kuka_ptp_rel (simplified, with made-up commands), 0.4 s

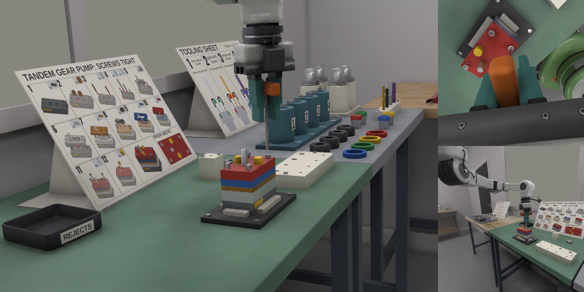R joints -14 87 99 113 -83 -83 142, 621 -262 1008, 0 0 -100, -88 -48 0, 21. Torso joints 502. Base. Camera 612 724 1169, 10 -97 -21, -99 -8 -6

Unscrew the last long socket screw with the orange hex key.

PTP_REL {A1 0.03, A2 -0.65, A3 0.63, A4 -0.27, A5 0.81, A6 0.35, A7 0.10}
GRIP(0.1)
